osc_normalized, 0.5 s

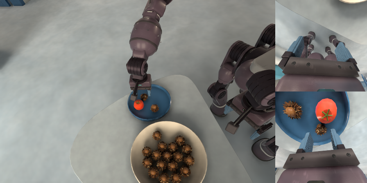R 633 -295 464, -1 0 -100, 84 -54 -1, 53. L 452 78 583, 0 0 -100, 0 -100 0, 94. Camera 804 179 1113, -18 -59 -78, -88 46 -15

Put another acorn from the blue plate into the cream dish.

[-0.001, -0.001, -0.190, 0.000, 0.000, 0.000, -0.13, 0.000, 0.000, 0.000, 0.000, 0.000, 0.000, -1.00]
